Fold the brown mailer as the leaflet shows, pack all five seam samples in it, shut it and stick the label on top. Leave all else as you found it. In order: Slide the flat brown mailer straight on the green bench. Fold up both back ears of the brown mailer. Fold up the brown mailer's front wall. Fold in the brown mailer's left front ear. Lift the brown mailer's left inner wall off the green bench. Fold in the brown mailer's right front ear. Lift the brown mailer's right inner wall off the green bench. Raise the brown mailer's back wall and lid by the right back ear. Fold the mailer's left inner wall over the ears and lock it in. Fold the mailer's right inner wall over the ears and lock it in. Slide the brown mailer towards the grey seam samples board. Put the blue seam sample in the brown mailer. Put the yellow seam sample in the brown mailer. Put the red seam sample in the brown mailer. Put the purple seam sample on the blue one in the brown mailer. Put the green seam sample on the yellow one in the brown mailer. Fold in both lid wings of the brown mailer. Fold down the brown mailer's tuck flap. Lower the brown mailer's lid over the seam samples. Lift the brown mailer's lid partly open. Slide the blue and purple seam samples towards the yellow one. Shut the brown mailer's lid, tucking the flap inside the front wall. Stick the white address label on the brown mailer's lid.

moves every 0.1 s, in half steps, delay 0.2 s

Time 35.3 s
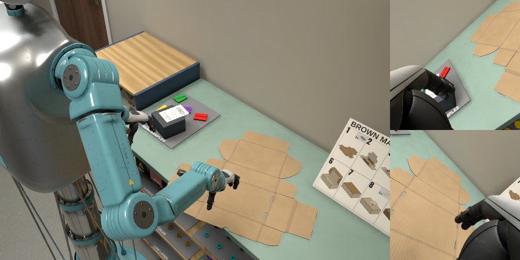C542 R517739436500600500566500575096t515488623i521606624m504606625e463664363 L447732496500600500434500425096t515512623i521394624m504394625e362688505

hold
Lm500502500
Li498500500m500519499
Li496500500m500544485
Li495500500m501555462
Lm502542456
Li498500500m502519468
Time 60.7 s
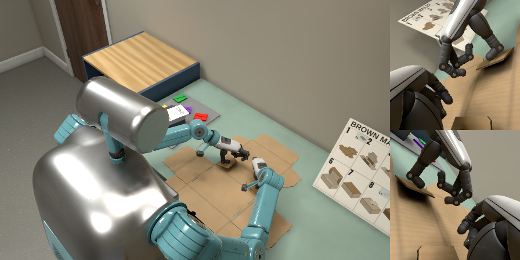C542 R554781492500595532500468595028t516517607i516577608m506544574e531747387 L538781509532595498405532505028t516483607i516424608m506456575e431746493

hold
hold
Lt499501500
hold
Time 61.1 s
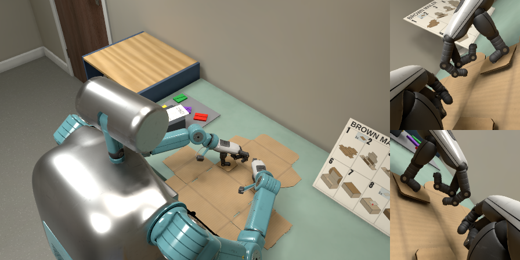C542 R554782492501594534503466594028t516517606i516577608m506544574e530748386 L538782509534594499406534503028t516483607i516424608m506456575e430747493

hold
Rt501500500
L501504502
hold
hold
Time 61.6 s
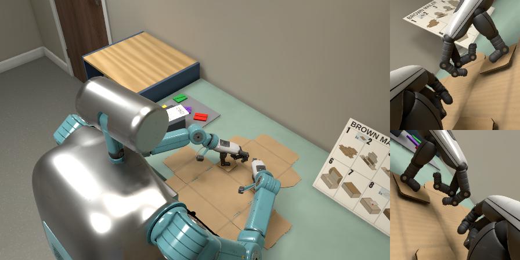C542 R554782492501594534503466594028t516517606i516577608m506544574e530748386 L538782509534594499406534503028t516483607i516424608m506456575e430746493

R507484492 L492482506t500500499
R512462486 L484462512
R514450479499496498500 L480450516501502502500
R513450475497490500500 L477448516501508504500t501500500
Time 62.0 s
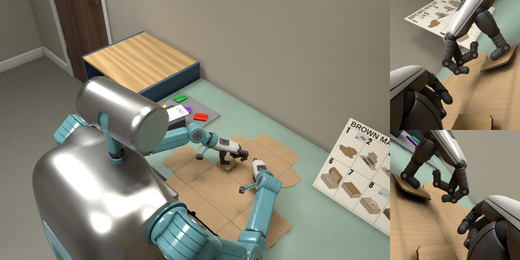C542 R556779490501594534503466594028t516517606i516577608m506544574e531747385 L536778511534594499406534503028t516483606i516424608m506456575e429746494

R515450468493484501500 L470448516501518507500
R513454465487476500500 L460452514500522510500
R495462468486472498500 L450466491500520510500
R476474476485470497500 L440480463499514506500
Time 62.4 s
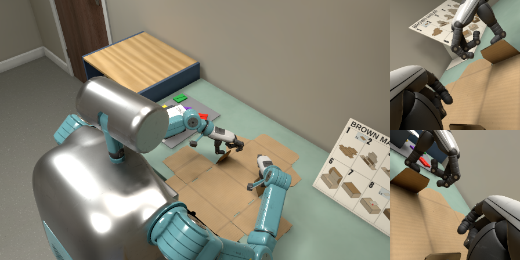C542 R558768483498596529492471595028t516517606i516577608m506544574e539743381 L529768514529596496405529513028t516483606i516424608m506456575e425741502

R458486485483468495500 L433494438
R447494491482466494500 L430500423499502498500
R441498496484466492500 L429504416
R441498496484466492500 L429506416499500498500
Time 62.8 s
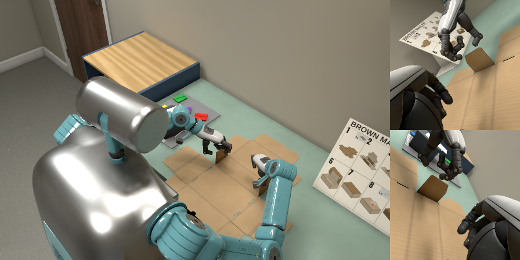C542 R550765479497599516468483593028t516517606i516577608m506544574e543738383 L515765502527596495406527519028t516483606i516424608m506456575e412744501

R439500494483468495500 L427506417499500498500
R441500493485468494500 L429504419
R445508495485470494500 L430504417499500498500
R452518497486474495500 L430506417e429512454
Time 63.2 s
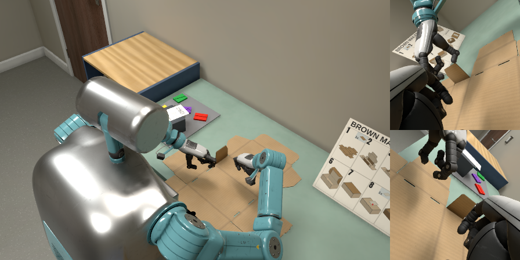C542 R537765477500600504446496584028t516517606i516577608m506544574e543736389 L500766484528596495406529519028t516483606i516424608m506456575e395748495

R466542496490482497500 L433510421498502497500e429510449
R480562498496490498500 L443516428499502496500e434504448
R493578498499496498500 L464536444498500494500e445502452
R497580500 L486556460497500490500
